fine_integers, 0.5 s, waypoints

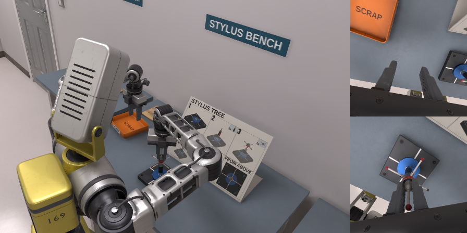R 376 89 139, 0 0 -100, 81 -58 0, 15. L 382 331 195, 0 0 -100, 18 -98 0, 45. Base. Camera -114 -633 927, 50 66 -56, 82 -56 7
37647,8928,13896,27918,14397,11,1495,38164,33074,19515,-31256,-2796,-10,4505,0,0,0

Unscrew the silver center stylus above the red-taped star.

37565,8956,13893,27935,14387,2,2995,38116,33070,19543,-31257,-2797,-22,4505,-10,0,0
